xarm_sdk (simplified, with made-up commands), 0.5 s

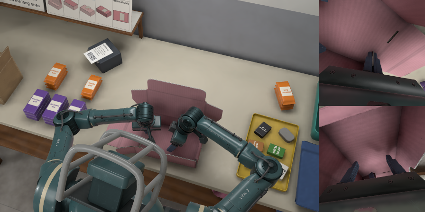R 439 -31 37, -1 34 -94, -100 -2 0, 80. L 459 83 17, 22 8 -97, -33 94 0, 2. Base. Camera -224 -235 1305, 52 20 -83, 32 -95 -3
right.set_servo_cartesian([438.9, -31.0, 37.0, 179.9, 19.8, -88.8])
right.set_gripper_position(618)
left.set_servo_cartesian([458.7, 83.4, 16.8, 179.8, 13.4, -160.8])
left.set_gripper_position(18)
base.move(0.0, 0.0, 0.0)

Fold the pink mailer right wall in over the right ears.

right.set_servo_cartesian([438.5, -32.0, 5.5, 180.0, 20.0, -88.2])
left.set_servo_cartesian([458.7, 82.5, 13.8, 179.6, 13.0, -161.3])
left.set_gripper_position(135)
